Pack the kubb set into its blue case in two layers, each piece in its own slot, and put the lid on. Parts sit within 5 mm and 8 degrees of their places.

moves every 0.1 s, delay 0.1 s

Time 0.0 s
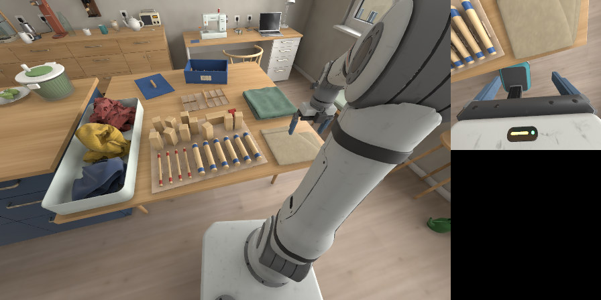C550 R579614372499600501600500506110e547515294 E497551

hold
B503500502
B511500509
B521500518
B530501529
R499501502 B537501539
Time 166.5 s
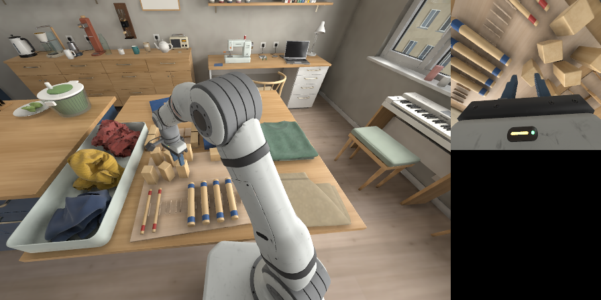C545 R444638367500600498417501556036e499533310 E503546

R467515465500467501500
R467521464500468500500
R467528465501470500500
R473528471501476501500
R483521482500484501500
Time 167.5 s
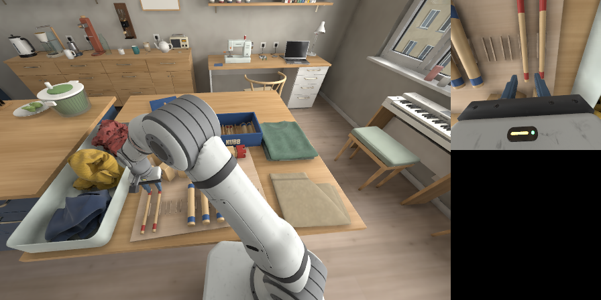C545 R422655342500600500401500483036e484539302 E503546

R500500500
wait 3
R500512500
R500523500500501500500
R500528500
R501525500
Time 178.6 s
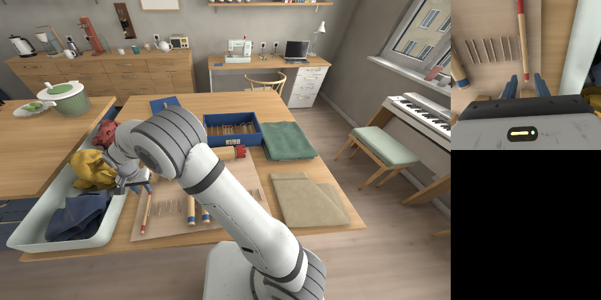C545 R411655340500600500401500484036e478544302 E503546

hold
R500512501
R500524501
R500528501
R500525500
R500520500
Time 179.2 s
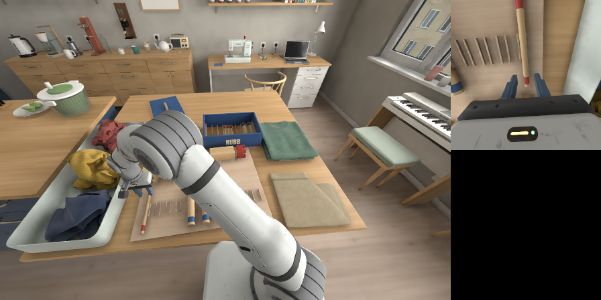C545 R411663340500600500401500484036e475548304 E503546

R500517500500500500464
R500510500
hold
hold
R500500500
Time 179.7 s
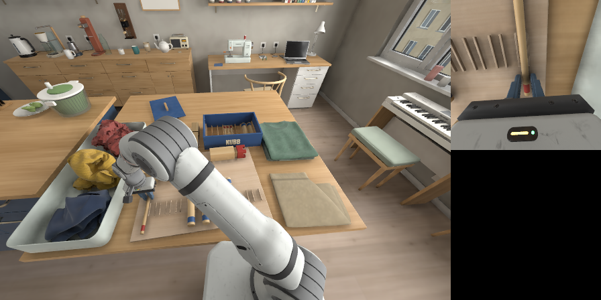C545 R411670340500600500401500484015e472551305 E503546

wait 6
R500501500
hold
hold
R501484500500503500500
R502465502500508500500
R507449506501516500500
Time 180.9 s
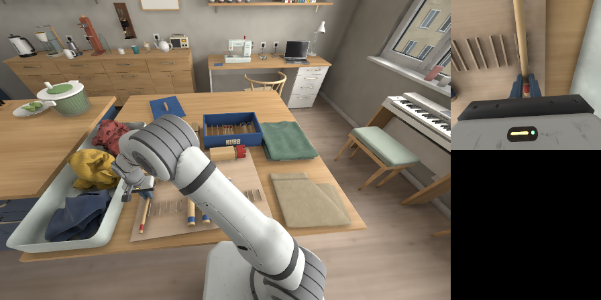C545 R411666340500600500401500487013e474550305 E503546

R513444511501524499500
R521448520500529498500
R530456528500531498500
R536469534500531499500
R538480535501531499500
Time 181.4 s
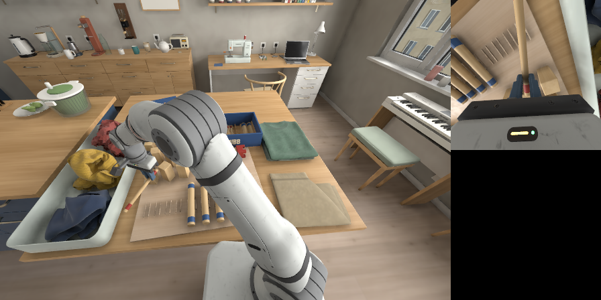C545 R422640351502600500406501535013e486538303 E503546

R538490536501532498500
R538496536501532498500
R538499535501532498500
R537499534501532498500
R536500533501532498500
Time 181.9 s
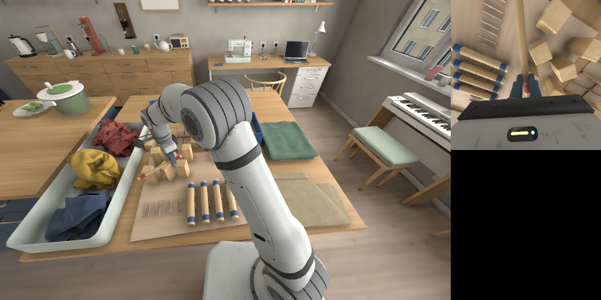C545 R442636370504600500442503582013e496535310 E503546

R535500533501531498500
R535500532502531498500
R535500532502532498500
R535500532502532498500
R535500533502532498500
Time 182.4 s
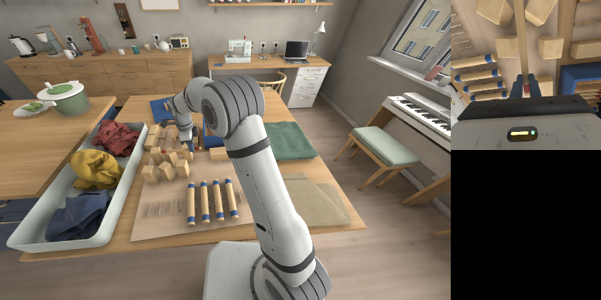C545 R460636388507600498498502600013e503537319 E503546

R535499533502532498500
R536499533502532498500
R537500533502531498500
R537500534502531498500
R538500535502532497500
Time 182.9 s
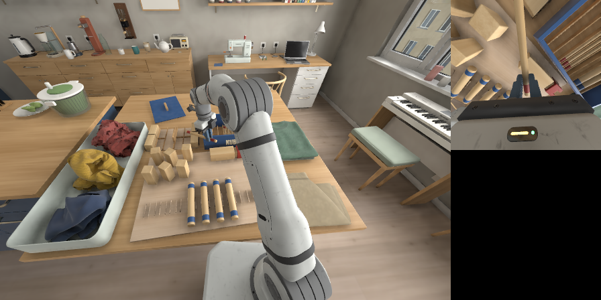C545 R479636407509600496555498584013e510542329 E503546

R540500537502532497500
R542501539502532497500
R544501541503531497500
R545503542503529497500
R543504540502526498500
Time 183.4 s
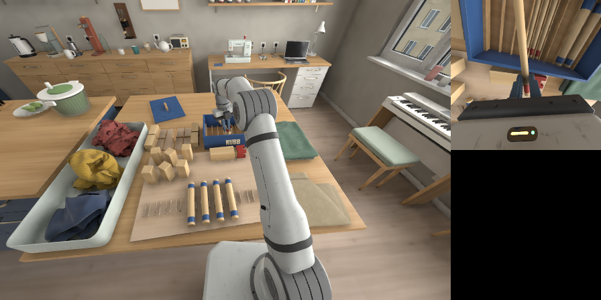C545 R501636428511599494592492539013e518554343 E503546

R534505531502520498500
R523505521501513499500
R511502510501506499500
R505501504
R501500501
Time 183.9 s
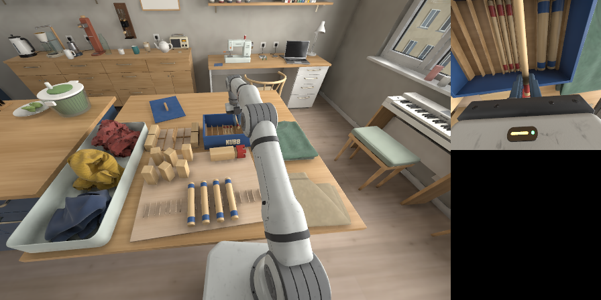C545 R514638441511599492599490513013e525570354 E503546

R500500500500500500500
hold
hold
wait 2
R500511500
R500523499
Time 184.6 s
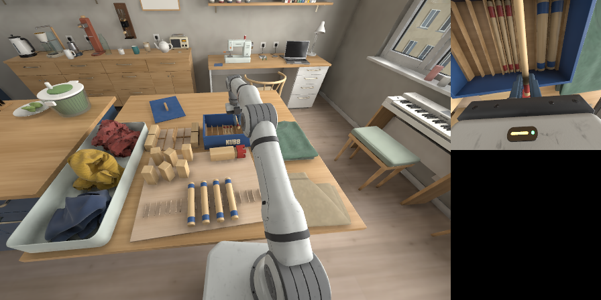C545 R515638441511599492599490513013e525570354 E503546

R500534499
R500537500
R500537500
R500533500
R500526500
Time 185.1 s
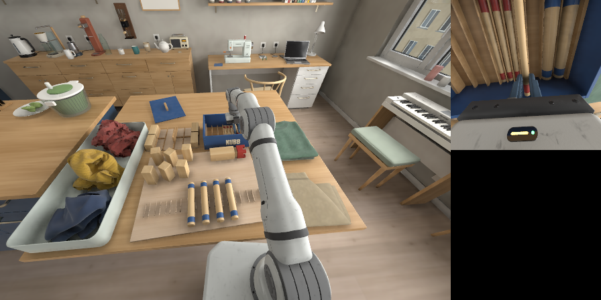C545 R515655441511599492599490513013e524575356 E503546

R500520499
R500515499
R500512500
R500507500
R500503499
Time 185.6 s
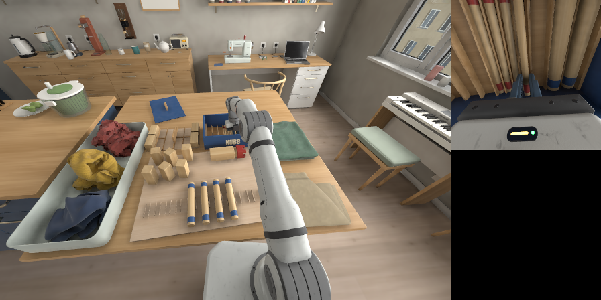C545 R515666441511599493599490512013e524579358 E503546

hold
hold
R500500500500499500515
R500500500500499500506
hold
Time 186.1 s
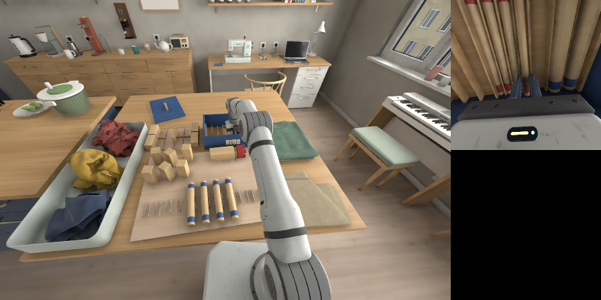C545 R515667441512599493599489512018e524579358 E503546

hold
hold
hold
R500498500
R500485500
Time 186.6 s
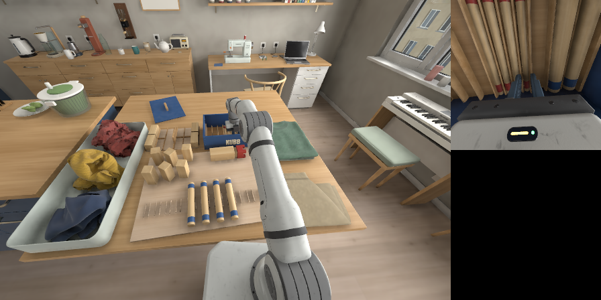C545 R515667441511599493599490513019e524579358 E503546

R500469500
R500456499
R499452498500498501500
R496456489499487502500
R494463478497475502533
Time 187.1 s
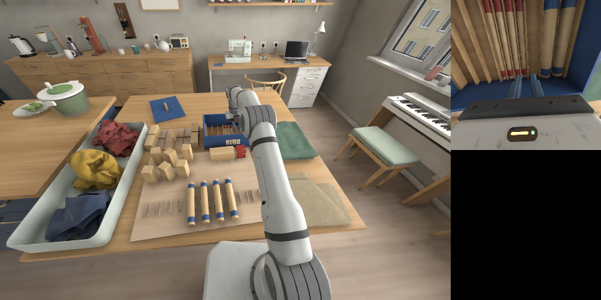C545 R514648440511599494598491516019e525572355 E503546

R490474469497469503500
R489485466497468503500
R489492466497468503500
R489494468498468503500
R490496469498468503500
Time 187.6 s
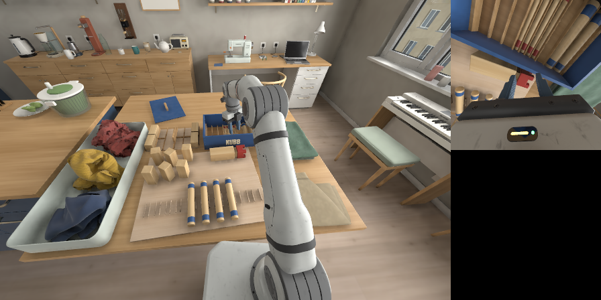C545 R510638424509599495574497567046e524551342 E503546

R490497469498468503500
R491499470497469503500
R491499471498468502500
R491500472498468502500
R491499472498468502500
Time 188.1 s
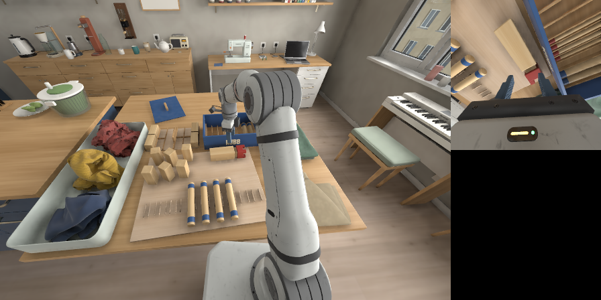C545 R505637407507600497523501597052e523539330 E503546

R491500472498468502500
R490499472498468502500
R491500472499468502500
R491500472499468503500
R491501471498468502500
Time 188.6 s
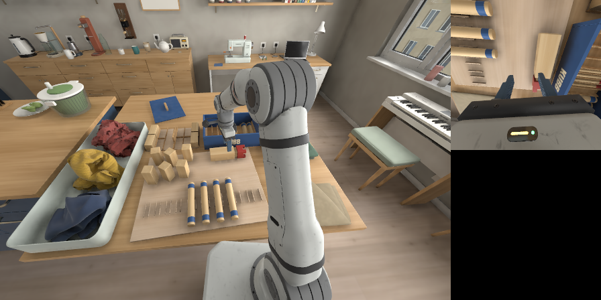C545 R500637392505600498464503593052e523531319 E503546

R491502471499468502500
R490503471499468502500
R491504470499468502500
R490506470499468501500
R490508469499468501500
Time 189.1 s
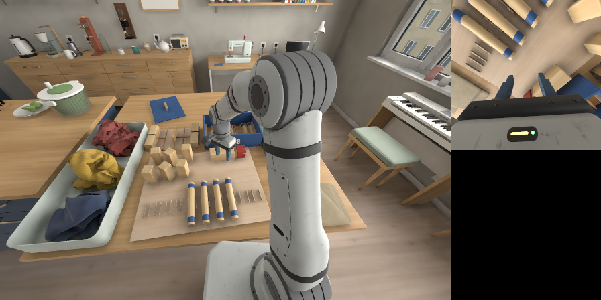C545 R495639376502600499417503556052e523525309 E503546

R490511468500468502500
R490514467500469502500
R489518467500470501500
R490521469500471501500
R493519477499478501500
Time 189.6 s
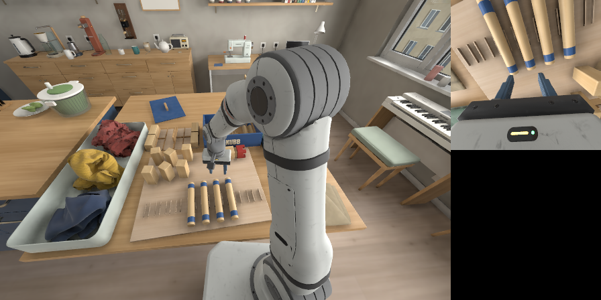C545 R490647359501600500400501501052e521522302 E503546

R496513485499487501500
R497507493500494501500
R499503497500497500500
R500501499
hold
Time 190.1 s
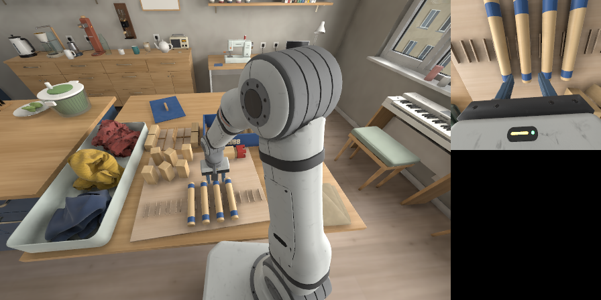C545 R488652353500600500402500483052e519522301 E503546

hold
hold
hold
R500513501500501500500
R500525501
R500530501
